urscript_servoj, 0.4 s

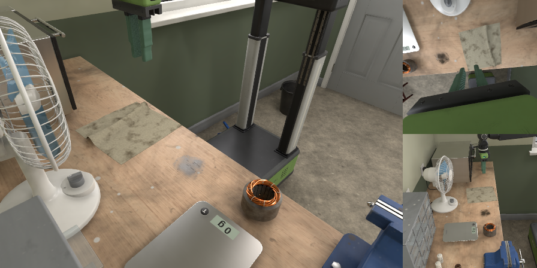R joints -12 246 0 -90 4, 799 156 256, 0 0 -100, 13 -99 0, 26. Torso joints 892. Camera 1135 707 498, -56 -56 -61, -72 69 3
servoj([-0.2053, 0.246, 0.0011, -1.5732, 0.0715])
rq_move(195)
set_torso([0.892])

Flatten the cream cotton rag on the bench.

set_torso([0.860])
